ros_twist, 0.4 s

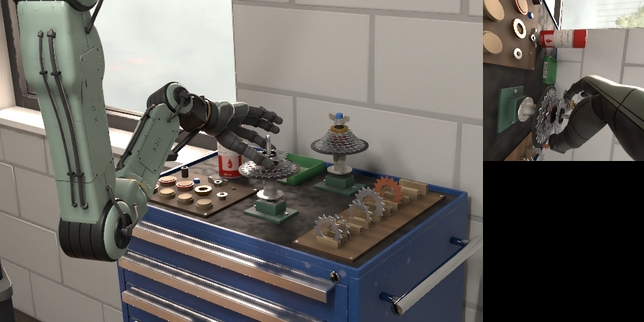R 545 256 131, 68 -42 -60, 56 82 6, 103, tips 19 11 149, 27 105 149, 5 161 140, -19 155 133. Base. Camera -190 -1109 656, 42 85 -33, 89 -45 -5

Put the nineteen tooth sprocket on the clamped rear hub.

twist: {linear: {x: 0.000, y: 0.000, z: -0.003}, angular: {x: 0.00, y: 0.00, z: 0.00}}
gripper: {position: 0.088}
thumb: {thumb_x: 0.000, thumb_y: 0.000, thumb_z: 0.000}
index: {index_x: 0.000, index_y: 0.000, index_z: 0.000}
middle: {middle_x: 0.000, middle_y: 0.000, middle_z: 0.000}
ring: {ring_x: 0.000, ring_y: 0.000, ring_z: 0.000}
cmd_vel: {linear: {x: 0.000, y: 0.000}, angular: {z: 0.000}}
